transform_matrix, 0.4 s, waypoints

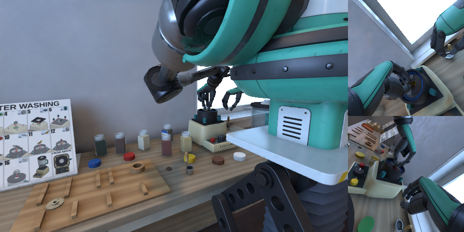R 540 -271 150, 12 24 -96, 42 87 26, 10, tips 15 35 124, 21 59 125, 4 60 125, -12 60 122, -27 62 109. L 520 -115 173, 5 1 -100, -100 2 -5, 6, tips 14 -36 125, 24 -56 125, 7 -59 125, -10 -43 56, -22 -41 51. Base. Camera -214 372 343, 90 -36 -24, -38 -92 -3
right matrix: -0.899 0.423 0.117 0.540 0.439 0.867 0.237 -0.271 -0.001 0.264 -0.965 0.150; gripper: 0.010; thumb: 0.015 0.035 0.124; index: 0.021 0.059 0.125; middle: 0.004 0.060 0.125; ring: -0.012 0.060 0.122; little: -0.027 0.062 0.109
left matrix: -0.021 -0.999 0.048 0.520 -1.000 0.021 0.012 -0.115 -0.013 -0.047 -0.999 0.173; gripper: 0.006; thumb: 0.014 -0.036 0.125; index: 0.024 -0.056 0.125; middle: 0.007 -0.059 0.125; ring: -0.010 -0.043 0.056; little: -0.022 -0.041 0.051
base: 0.000 0.000 0.000

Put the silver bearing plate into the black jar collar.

right matrix: -0.898 0.423 0.117 0.539 0.439 0.867 0.236 -0.271 -0.001 0.264 -0.965 0.150; middle: 0.004 0.059 0.125; little: -0.027 0.061 0.109
left matrix: -0.021 -0.999 0.048 0.520 -1.000 0.021 0.012 -0.114 -0.013 -0.048 -0.999 0.170; gripper: 0.000; thumb: 0.017 -0.053 0.119; index: 0.022 -0.049 0.122; middle: 0.006 -0.050 0.121; ring: -0.010 -0.043 0.055; little: -0.021 -0.041 0.051
